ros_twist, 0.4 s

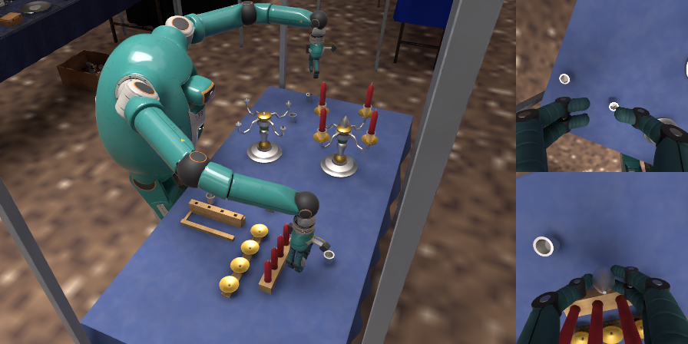R 533 -492 835, 0 0 -100, -48 -88 0, 22, tips 0 -19 145, 12 20 147, -12 19 146. L 546 389 967, 0 0 -100, 12 -99 0, 30, tips 0 24 129, 12 -23 130, -12 -23 130. Base. Camera 516 -1295 1883, -10 75 -66, 99 12 -2

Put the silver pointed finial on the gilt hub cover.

right_twist: {linear: {x: -0.024, y: 0.078, z: 0.169}, angular: {x: -0.01, y: 0.00, z: 0.65}}
right_gripper: {position: 0.007}
right_thumb: {thumb_x: 0.000, thumb_y: 0.000, thumb_z: 0.000}
right_index: {index_x: 0.000, index_y: 0.000, index_z: 0.000}
right_middle: {middle_x: 0.000, middle_y: 0.000, middle_z: 0.000}
left_twist: {linear: {x: 0.000, y: 0.000, z: 0.000}, angular: {x: 0.00, y: 0.00, z: 0.00}}
left_gripper: {position: 0.030}
left_thumb: {thumb_x: 0.000, thumb_y: 0.000, thumb_z: 0.000}
left_index: {index_x: 0.000, index_y: 0.000, index_z: 0.000}
left_middle: {middle_x: 0.000, middle_y: 0.000, middle_z: 0.000}
cmd_vel: {linear: {x: 0.000, y: 0.000}, angular: {z: 0.000}}
